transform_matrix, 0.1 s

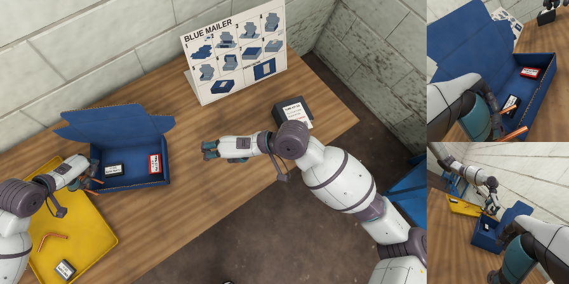R 607 -273 173, 18 29 -94, 47 81 34, 59, tips 21 18 153, 30 98 154, 6 98 154. L 749 152 103, 0 0 -100, -69 72 0, 0, tips 24 -44 133, 28 -66 134, 9 -55 81. Base. Camera 406 -161 978, 30 -13 -94, -41 -91 0
right matrix: -0.863 0.474 0.177 0.607 0.505 0.811 0.294 -0.273 -0.004 0.343 -0.939 0.173; gripper: 0.059; thumb: 0.021 0.018 0.153; index: 0.030 0.098 0.154; middle: 0.006 0.098 0.154
left matrix: -0.721 -0.693 -0.001 0.749 -0.693 0.721 0.002 0.152 -0.001 0.002 -1.000 0.103; gripper: 0.000; thumb: 0.024 -0.044 0.133; index: 0.028 -0.066 0.134; middle: 0.009 -0.055 0.081
base: 0.000 0.000 0.000

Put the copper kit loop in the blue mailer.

right matrix: -0.863 0.474 0.177 0.607 0.506 0.811 0.295 -0.273 -0.004 0.344 -0.939 0.173; thumb: 0.021 0.019 0.153
left matrix: -0.653 -0.758 0.000 0.748 -0.758 0.653 0.002 0.116 -0.001 0.002 -1.000 0.103; thumb: 0.025 -0.047 0.132; index: 0.028 -0.065 0.134
